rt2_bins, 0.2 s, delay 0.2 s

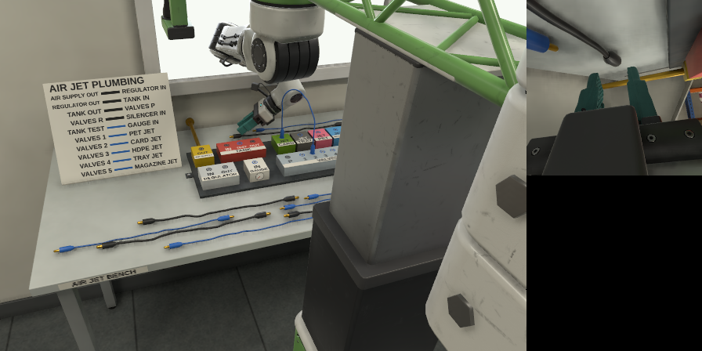R 838 -54 44, 22 74 -64, -96 29 1, 31. Base. Camera -425 304 755, 77 -27 -57, -32 -95 2

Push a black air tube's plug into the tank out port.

0 130 132 119 128 128 131 183 128 128 128
